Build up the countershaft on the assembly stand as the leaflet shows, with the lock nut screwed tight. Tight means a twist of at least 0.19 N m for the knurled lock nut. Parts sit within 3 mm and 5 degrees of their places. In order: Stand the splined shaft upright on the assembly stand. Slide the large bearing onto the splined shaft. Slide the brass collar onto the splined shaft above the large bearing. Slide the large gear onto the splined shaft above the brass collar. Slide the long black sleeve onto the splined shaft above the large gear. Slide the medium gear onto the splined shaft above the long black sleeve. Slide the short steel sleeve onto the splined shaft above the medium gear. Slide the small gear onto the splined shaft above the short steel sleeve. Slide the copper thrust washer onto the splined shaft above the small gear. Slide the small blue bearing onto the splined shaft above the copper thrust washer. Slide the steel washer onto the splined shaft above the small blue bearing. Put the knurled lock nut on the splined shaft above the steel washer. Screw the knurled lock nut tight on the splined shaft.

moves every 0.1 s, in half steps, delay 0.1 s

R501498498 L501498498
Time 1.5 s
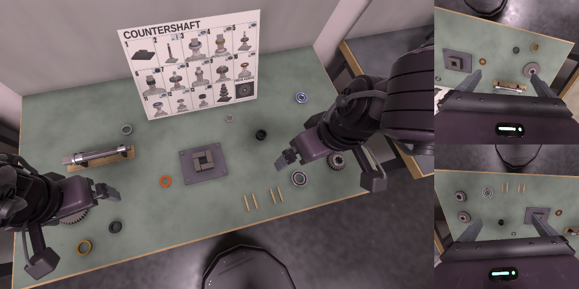C569 R549612291500600500407500463110e618535265 L438617265500600500407500463110e434540191

B502500499
B508500497
R502500499 B516501495
B524502492
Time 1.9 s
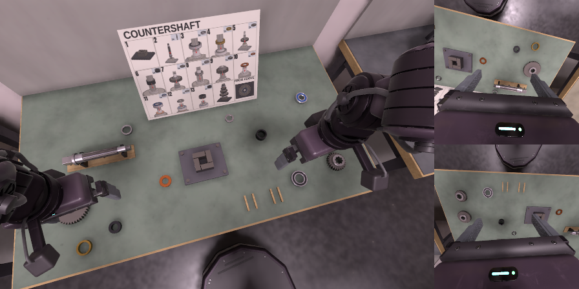C569 R549611293500600500407500464110e617535268 L437617268500600500407500464110e433540195

B531502489
B537502487
B540502487
B542502486
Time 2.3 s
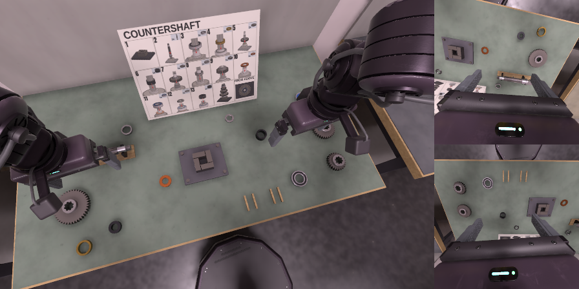C569 R547612309500600499405500467110e614535280 L434618288500600499405500467110e428540214

B542501485
B542501485
B540502486
B537502488
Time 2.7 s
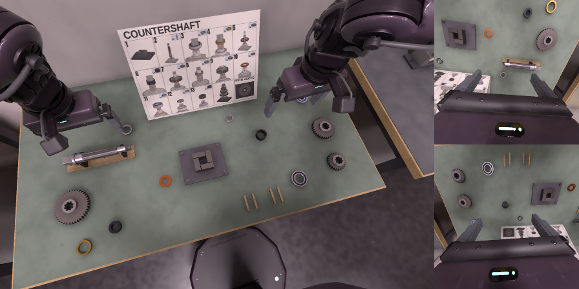C569 R546612326500600500404500472110e612535294 L433617310500600500404500472110e423540236

B531502489
B524501491
B517501494
B510500497
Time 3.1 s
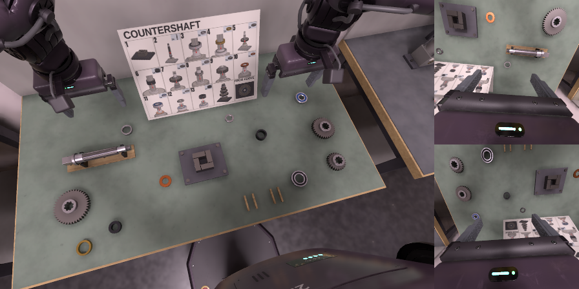C569 R546612337500600499403500474110e612535302 L432618324500600499403500474110e420540250

hold
hold
hold
hold
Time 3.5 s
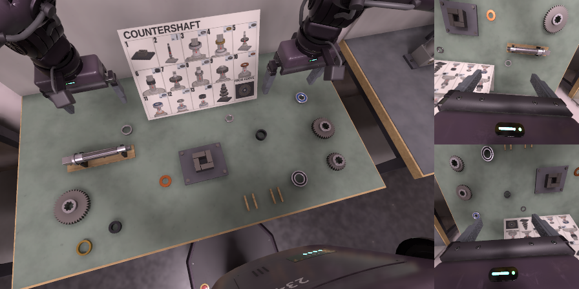C569 R546611336500600500403500474110e611535303 L432617324500600500403500475110e420540251

hold
hold
hold
hold
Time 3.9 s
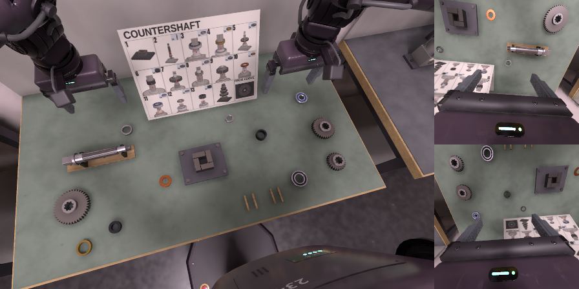C569 R546612337500600499403500474110e611535303 L432618325500600499403500475110e420540252

hold
hold
hold
hold
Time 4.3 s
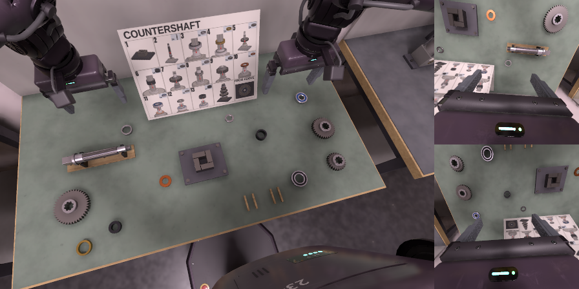C569 R546611337500600500403500474110e611535303 L432617324500600500403500474110e420540251

hold
R501500498
hold
hold
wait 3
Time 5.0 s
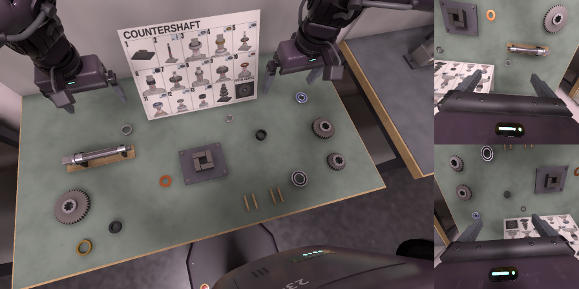C569 R546612337500600500403500474110e611535303 L432617324500600500403500475110e420540251

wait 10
L498506494498506501500
L496514493496514499494e510496512
L493522490493522498500e517490516
L490528486491528498490
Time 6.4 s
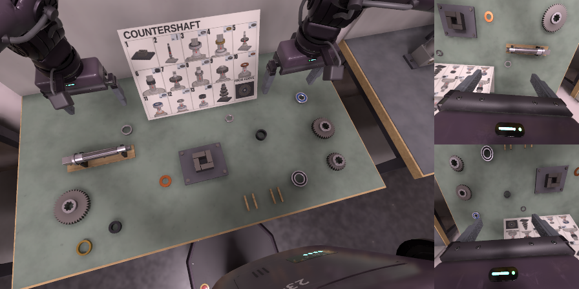C569 R546612337500600500403500474110e611535303 L431620324501600497402500482110e422539253

L487532485489532499500e517500522
L488532487490532501494
L488532487490530501500
L490532488490530501496
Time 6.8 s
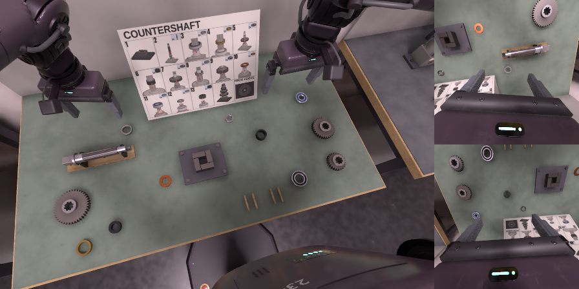C569 R546612337500600500403500474110e611534303 L428627321499599489400500506096e424539256

L489530491490532503500
L489528491490532503496
L488528487490530503500
L488530487491530505495
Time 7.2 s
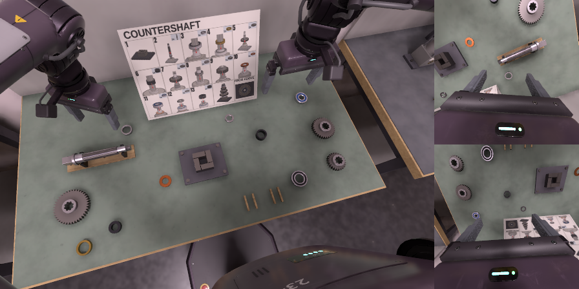C569 R546612337500600500403500474110e611534303 L425634319495598482405500530088e427541261

L487530485491532505500
L487530485491532505496e521508521
L486532487491530505500
L487530489491530507496
